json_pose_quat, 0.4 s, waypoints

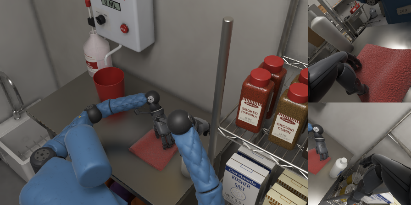R 415 -276 1266, 0 0 -100, 100 0 0, 96, tips 17 -13 122, 29 106 124, 6 107 125, -18 107 121. L 576 -1 920, -1 -1 -100, 34 94 -1, 60, tips 17 -8 124, 27 -85 125, 6 -84 124, -15 -79 121. Camera -200 -662 2116, 55 49 -68, 64 -77 -4
{"right": {"position": [0.415, -0.276, 1.266], "rotation": [0.001, -0.707, -0.707, 0.000], "gripper": 0.096, "thumb": [0.017, -0.013, 0.122], "index": [0.029, 0.106, 0.124], "middle": [0.006, 0.107, 0.125], "ring": [-0.018, 0.107, 0.121]}, "left": {"position": [0.576, -0.001, 0.920], "rotation": [0.002, -0.173, -0.985, 0.005], "gripper": 0.060, "thumb": [0.017, -0.008, 0.124], "index": [0.027, -0.085, 0.125], "middle": [0.006, -0.084, 0.124], "ring": [-0.015, -0.079, 0.121]}}

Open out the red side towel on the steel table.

{"left": {"position": [0.573, -0.009, 0.942], "rotation": [0.005, -0.148, -0.989, 0.003], "gripper": 0.059, "thumb": [0.017, -0.009, 0.124], "middle": [0.006, -0.084, 0.125], "ring": [-0.015, -0.083, 0.121]}}
